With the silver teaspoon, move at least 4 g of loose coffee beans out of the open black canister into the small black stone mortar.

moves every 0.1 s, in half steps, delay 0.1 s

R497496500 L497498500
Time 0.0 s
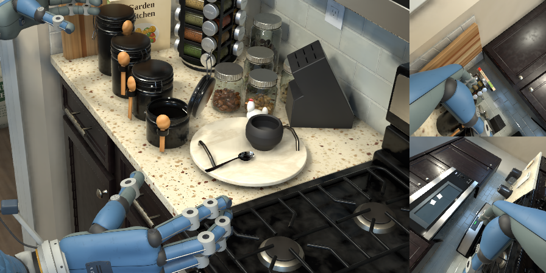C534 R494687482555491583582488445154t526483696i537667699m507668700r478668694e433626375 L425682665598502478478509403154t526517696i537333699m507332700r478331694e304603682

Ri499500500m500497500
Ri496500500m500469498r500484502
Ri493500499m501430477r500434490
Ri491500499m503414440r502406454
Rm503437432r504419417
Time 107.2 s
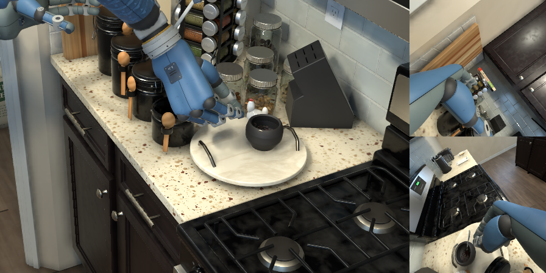C534 R525706589566566535514536408000t525564697i531583700m511572601r481569590e432593517 L425682666598502478478509403154t526517696i537333699m507332700r478331694e304603682

R502492497488490496500i502489496
hold
hold
hold
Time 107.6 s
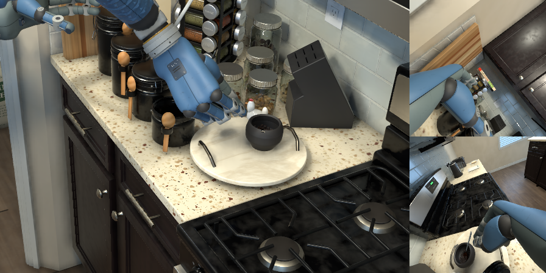C534 R526705589565568534520528406000t525564697i531583700m511572601r481569590e432593518 L425682665598502478478509403154t526517696i537333699m507332700r478331694e304603682

hold
hold
hold
hold
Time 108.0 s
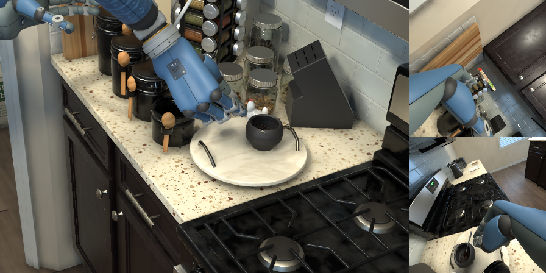C534 R526705589565568534520528406000t525564697i531583700m511572601r481569590e432593519 L425682666598502478478509403154t526517696i537333699m507332700r478331694e304603682

hold
hold
R502498494506504502500
R504502491514506505500t502506498i501494498m500499504r501499503
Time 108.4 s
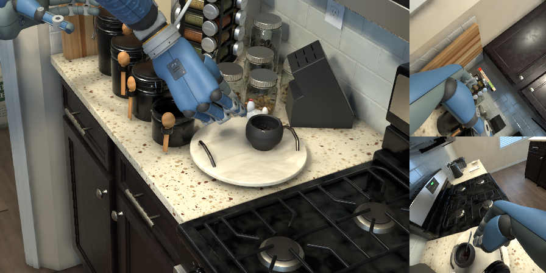C534 R526705589565568534520528406000t525564697i531583700m511572601r481569590e432593518 L425682665598502478478509403154t526517696i537333699m507332700r478331694e304603682

R510506483527514510500t502495500i499506500m500499509r501497509
R515512476540518513500t501487501i499508499m500498516r501498510
R519516469549524518500t501487501i498516500m500501512r500499509
R520518468555524519500m500501506r500499509
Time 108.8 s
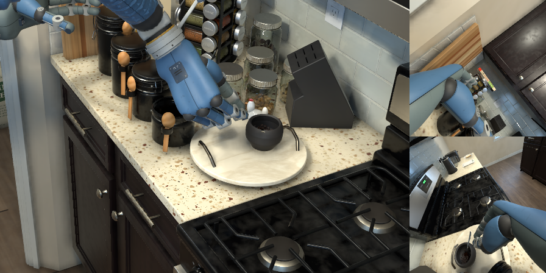C534 R527707587565565539511542410000t526556698i530589699m511570613r482566599e437592511 L425682666598502478478509403154t526517696i537333699m507332700r478331694e304603682

R520520468557526521500m500500503e555510416
R520518468557526521500r500499504e553512415
R519518469555524519500
R515518472552522520500m500499502
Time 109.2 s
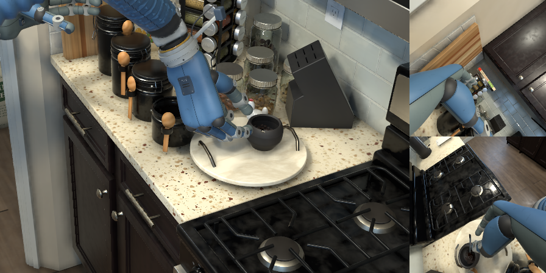C534 R531710583565558548493568427009t526550698i529600700m511571618r482565606e445591497 L425682665598502478478509403154t526517696i537333699m507332700r478331694e304603682

R513516475543518516500
R509510480531514512500
R505504486519508508500
hold
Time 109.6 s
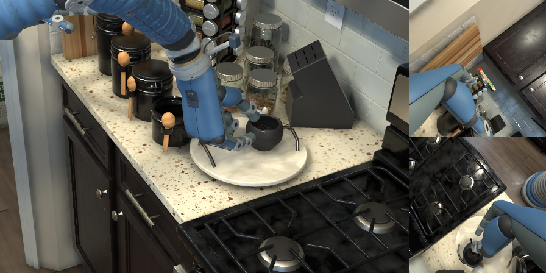C534 R534712581566552554480582446009t526550698i529600700m511570620r482565606e449592486 L425682665598502478478509403154t526517696i537333699m507332700r478331694e304603682

R498498496
hold
hold
hold
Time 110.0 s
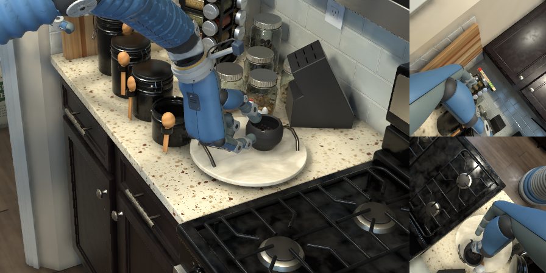C534 R534713580566552555478583448009t526550698i529600700m511570620r482565606e450592485 L425682666598502478478509403154t526517696i537333699m507332700r478331694e304603682

hold
hold
hold
hold
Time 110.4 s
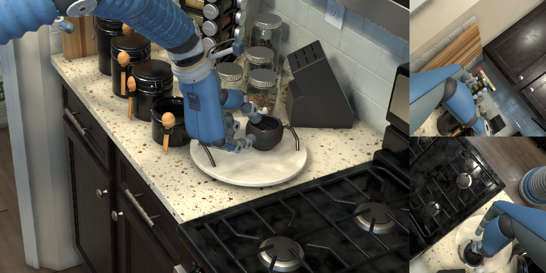C534 R534713580566552555478583448009t526550698i529600700m511570620r482565606e450592485 L425682665598502478478509403154t526517696i537333699m507332700r478331694e304603682

hold
R503502500500498497500
R508506506
R518514513501496496500
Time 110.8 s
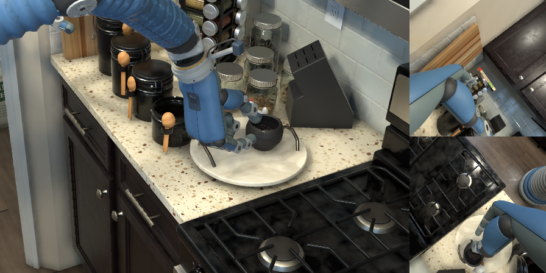C534 R534713581566551555479583448009t526550698i529600700m511570620r482565606e450593486 L425682665598502478478509403154t526517696i537333699m507332700r478331694e304603682

R524518517501496496500
R524518517
R521516515
R515510510
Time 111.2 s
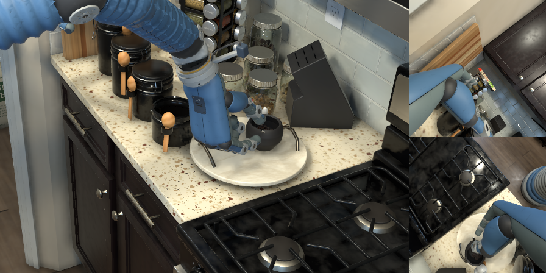C534 R538716584565551556481583447009t526550698i529600700m511570620r482565606e451598489 L425682666598502478478509403154t526517696i537333699m507332700r478331694e304603682

R511504505
R504502501
hold
hold
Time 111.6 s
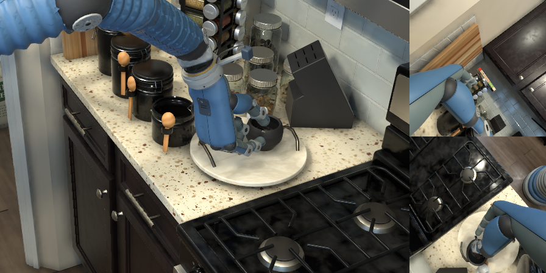C534 R540717585566550556481583448009t526550698i529600700m511570620r482565606e451600490 L425682665598502478478509403154t526517696i537333699m507332700r478331694e304603682

hold
Rt500503500i500499500
Rt500506500i500495500
Rt500506500
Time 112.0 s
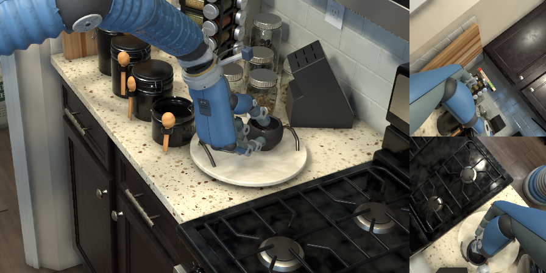C534 R540718585566550556482583448008t526551698i529600700m511570620r482565606e451600490 L425682665598502478478509403154t526517696i537333699m507332700r478331694e304603682

Rt500506500i500495500
Rt500505500i501495500
Rt500505500i501495500
Rt500505500i501495500
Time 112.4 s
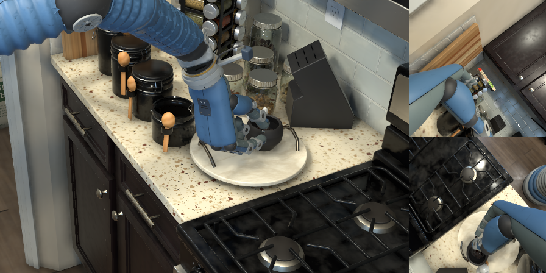C534 R540718585566550557482583448000t526559698i529593700m511570620r482565606e451600490 L425682665598502478478509403154t526517696i537333699m507332700r478331694e304603682

Rt500505500i500495500
Rt500505500i500495500
Ri501495500
Rt500505498i501495498m500500499r500500499
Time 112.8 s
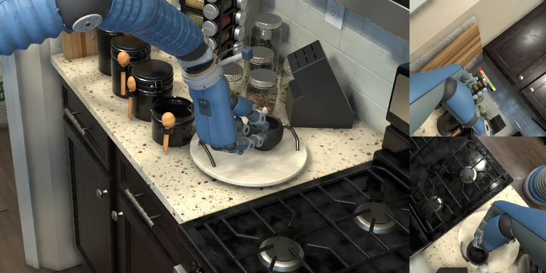C534 R540718585566550557482583448000t526563699i530589701m511570620r482565606e451600490 L425682665598502478478509403154t526517696i537333699m507332700r478331694e304603682

Rt501511495i502489495m500500495r500500495
Rt502518493i503484493m500499495
Rt502517494m500499495r500500495
Rt502516495m500500495r500500495
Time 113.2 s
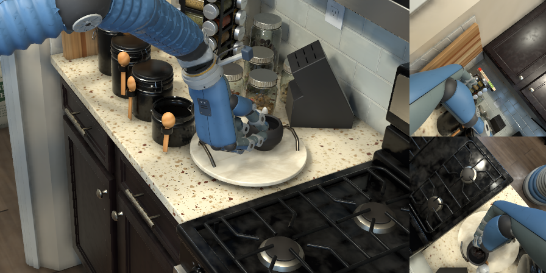C534 R540718585566550557482583448000t527565697i531587700m511569615r482565602e451600490 L425682665598502478478509403154t526517696i537333699m507332700r478331694e304603682

Rm500500495
Rm500500495r500501496
Rm500500495r500501496
hold
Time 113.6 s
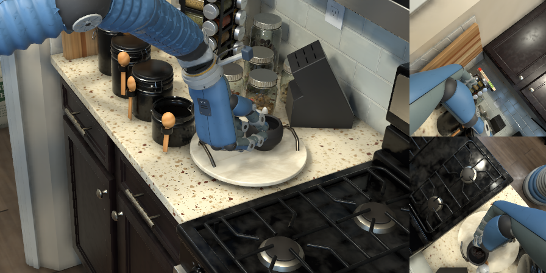C534 R540718585566550557482583448000t527565698i531587700m511569609r482565597e451600490 L425682665598502478478509403154t526517696i537333699m507332700r478331694e304603682

R497496498498500496500m500500495r500501496
R494494498495498489500
R488490499491496479500m500501496r500501497
R480484501483494466500m500502497r500502498
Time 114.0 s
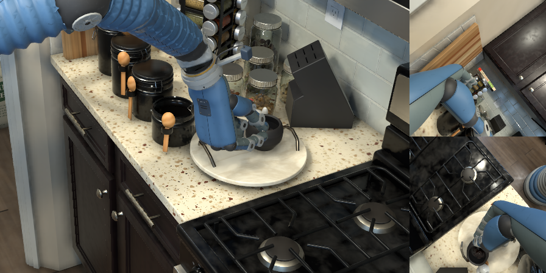C534 R540718585567549556484583446000t527565698i531587700m511569604r482567592e450598492 L425682665598502478478509403154t526517696i537333699m507332700r478331694e304603682

R476478500475494455500
R472474502468490448500
R475470504463490445500e415498633
R478468507458486445500
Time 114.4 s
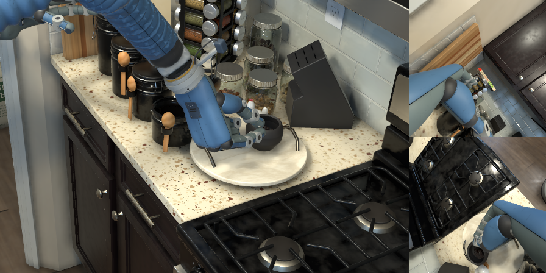C534 R537714586574539554507576436000t527565698i531587700m511571601r482568591e439592508 L425682666598501478478509403154t526517696i537333699m507332700r478331694e304603682

R483466507455486449500
R485466507456484454500e451540583
R488468506460486459500e479546551
R490476503469488471500e499544526
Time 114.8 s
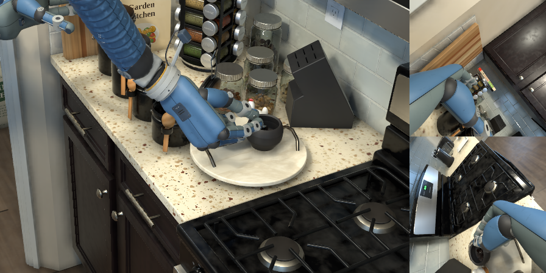C534 R535709587579530554532554422000t526565698i531587700m511571601r482568591e428593522 L425682666598502478478509403154t526517696i537333699m507332700r478331694e304603682

R494482501478492479500e507540515
hold
hold
hold
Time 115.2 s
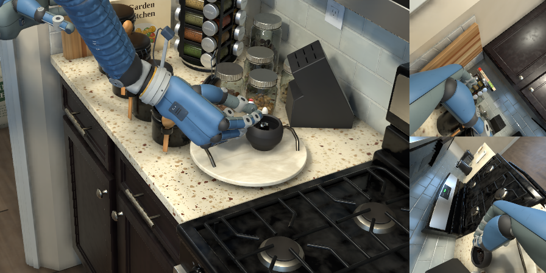C534 R534707588579528554541540418000t526565698i531587700m511571601r482568591e429596523 L425682665598502478478509403154t526517696i537333699m507332700r478331694e304603682

hold
Rt504515495m500501500r499501499
hold
R498498496
